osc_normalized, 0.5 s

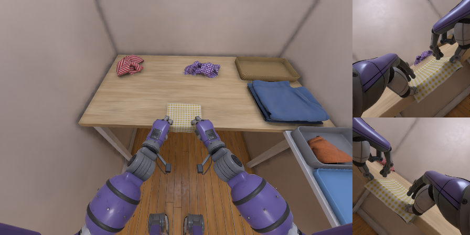R 448 -87 827, 62 19 -76, 73 23 65, 22, tips 15 28 124, 23 66 126, 6 65 126, -10 40 66. L 449 36 828, 61 -19 -77, -73 23 -64, 22, tips 15 -29 125, 23 -65 126, 6 -65 125, -10 -40 66. Base. Head 0 54. Camera 153 0 1317, 58 0 -81, 0 -100 0

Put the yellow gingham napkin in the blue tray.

[-0.022, -0.009, -0.027, 0.000, 0.000, 0.000, -0.07, 0.002, -0.099, -0.003, 0.000, 0.105, -0.002, 0.000, 0.107, 0.005, 0.000, 0.000, 0.000, -0.017, 0.010, -0.025, 0.000, 0.000, 0.000, -0.06, 0.001, 0.101, 0.004, -0.001, -0.097, 0.003, 0.000, -0.099, 0.002, 0.000, 0.000, 0.000, 0.000, 0.000, 0.000, 0.000, 0.000]
